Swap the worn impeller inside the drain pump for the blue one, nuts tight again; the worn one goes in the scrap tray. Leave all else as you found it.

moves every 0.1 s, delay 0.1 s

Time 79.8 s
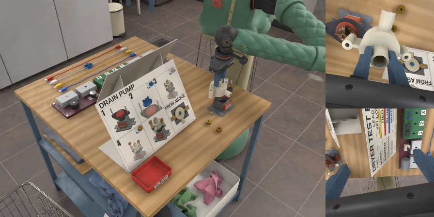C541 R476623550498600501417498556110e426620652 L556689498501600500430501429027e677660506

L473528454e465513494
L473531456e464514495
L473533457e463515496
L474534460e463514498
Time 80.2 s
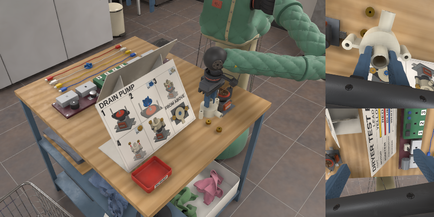C541 R476623550498600501417498556110e426620652 L545702479501600500430501429027e665665504

L476538463e463516499
L482537472e468516500
L489535482e476517501
L494528491
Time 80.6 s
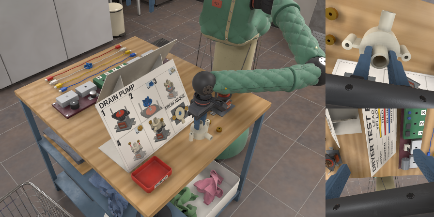C541 R476623550498600501417498556110e426620653 L536715465501600500430501429027e657669504

L499520498
L500513501
L501509502
L500504501
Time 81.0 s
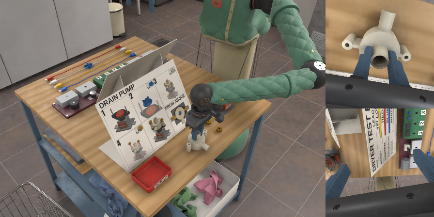C541 R476623550498600501417498556110e426620653 L535726463501600499430500429027e655673505

hold
hold
hold
L500498501
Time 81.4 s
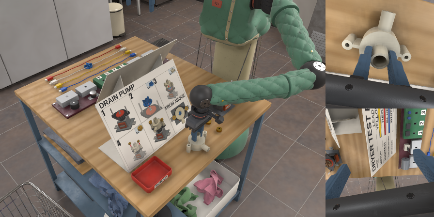C541 R476623550498600501417498556110e426620653 L535727463501600499430500429027e655674505

hold
hold
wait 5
L500498502500500500528
hold
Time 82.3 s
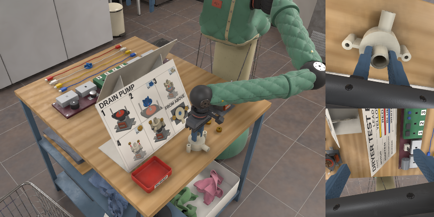C541 R476623550498600501417498556110e426620653 L535726463501600499430500429027e655674505

hold
hold
L500498501
hold
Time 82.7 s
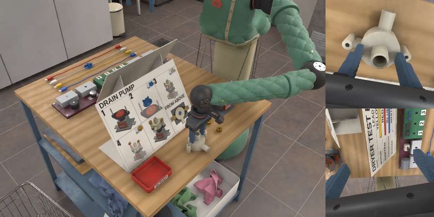C541 R476623550498600501417498556110e426620653 L535726463501600499430500429055e655674505

L500496501
L500489502
L501479503
L503469507
L507465514
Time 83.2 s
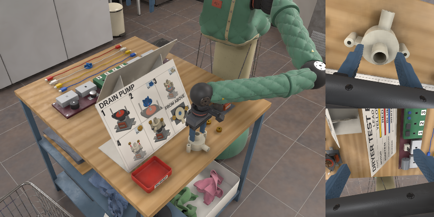C541 R476623550498600501417498556110e426620653 L535721463501600499430500429055e656671504

L515466527
L522468538e521491500
L527473545e525492502
L528476548e526495503
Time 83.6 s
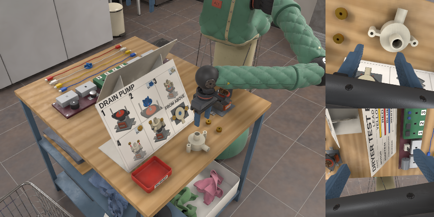C541 R476623550498600501417498556110e426620653 L541709473500600499430499429055e663668504

L530479551e526496504
L530483552e525499505
L530485552e525499506
L530490554e524500506
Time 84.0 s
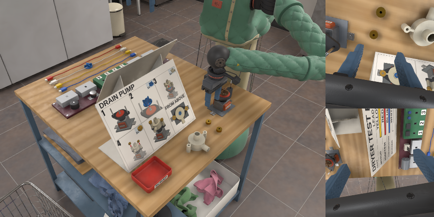C541 R476623550498600501417498556110e426620652 L553700493500600498430499429055e677665506

L529495552e522501506
L526496549e519501506
L522498541
L517500532
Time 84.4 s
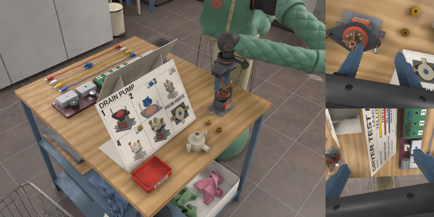C541 R476623550498600501417498556110e426620652 L565698514500600498430499429055e689664510

L511502520
L505503511
L502502505
hold
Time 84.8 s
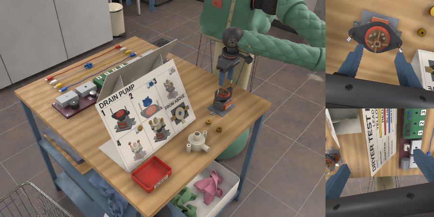C541 R476623550498600501417498556110e426620652 L570699523500600499430500429055e693664511

hold
L500499502
L500505502
L500512503
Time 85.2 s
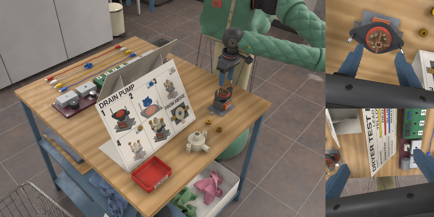C541 R476623550498600501417498556110e426620652 L571700523501600499430500429055e694665512

L500517503
L500517502
L500516502
L501515502
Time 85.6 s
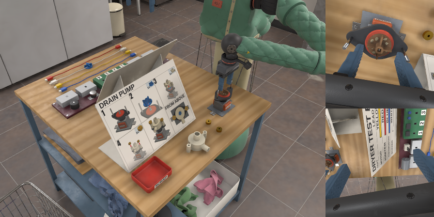C541 R476623550498600501417498556110e426620652 L571708524501600500430500429055e695668512

L501513502
L501512502
hold
L500501501
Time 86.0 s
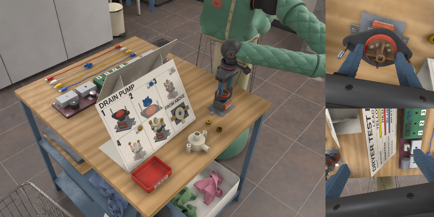C541 R476623550498600501417498556110e426620652 L571713524501600499430500429055e695670513

hold
L500499501500500500460
L500498501500500500460
L500498502500500500460
L499498502500500500460
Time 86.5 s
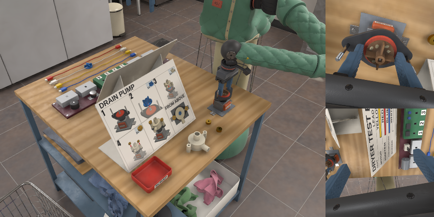C541 R476623550498600501417498556110e426620652 L571713523501600499430500429046e696670513

L500498502500500500490
L500498502500500500490
L500498502500500500490
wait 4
L500488502
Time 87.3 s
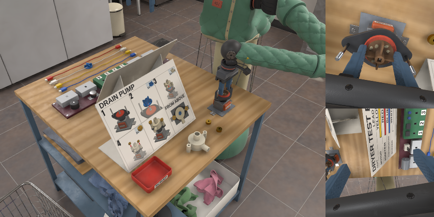C541 R476623550498600501417498556110e426620652 L571713523501600500430500429046e696670513

L500477502499500499500e493491495
L499468502
L498466501500501499500
L493471492500505499500
